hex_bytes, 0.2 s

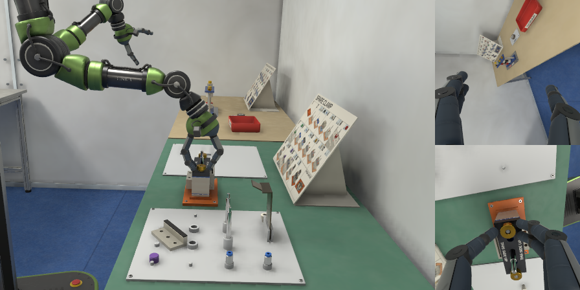R -32 371 1065, 0 100 0, -100 0 6, 30, tips 0 -24 145, 12 23 147, -12 23 147. L -334 93 1835, 55 50 67, -32 87 -38, 126, tips 0 75 145, 12 -74 147, -12 -74 147. Base. Camera 1282, 1 28 96, 100 -4 0

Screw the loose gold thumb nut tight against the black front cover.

7F98037FC80080181AD6F80083F7FF8007B28018007C7802800800800800800800000800800800800800800800800800800800800
